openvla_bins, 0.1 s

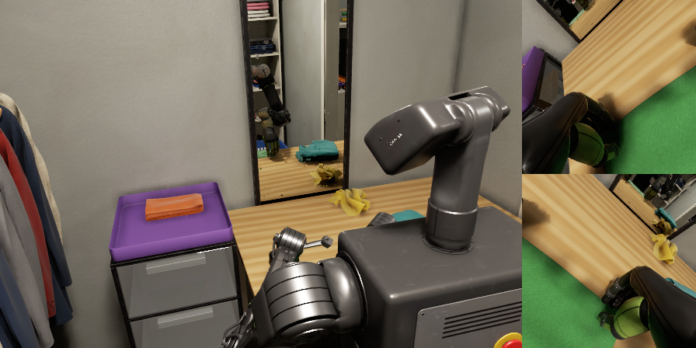R 294 283 1231, 6 91 41, -26 -38 89, 12, tips 15 35 124, 21 63 126, 4 62 125, -12 64 122, -27 66 109. L 87 311 1193, 6 91 40, 16 39 -91, 17, tips 14 -31 124, 21 -63 125, 4 -63 126, -12 -64 121, -27 -65 109. Base. Camera 1580, -6 -92 -40

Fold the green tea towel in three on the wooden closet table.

128 128 128 128 128 128 42 128 128 128 128 128 128 128 127 128 128 128 128 128 128 128 128 128 128 128 128 128 22 128 124 127 127 130 127 128 130 128 128 128 128 128 128 128 128 128 128
